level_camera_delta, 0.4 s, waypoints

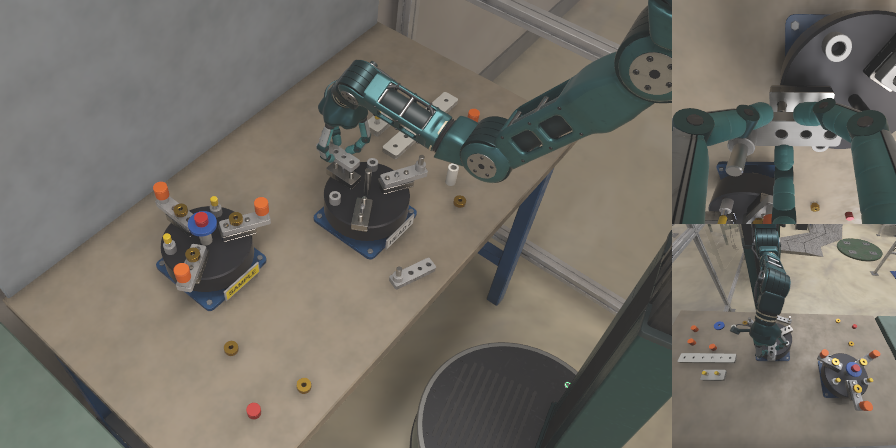R 20 1067 1007, -3 100 -3, 34 -2 -94, 30, tips 0 -19 150, 16 9 150, -28 16 152. Camera 1221, 1 80 60, 100 -1 0

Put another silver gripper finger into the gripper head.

R500508501500500500485t500506497i489494494m518490493
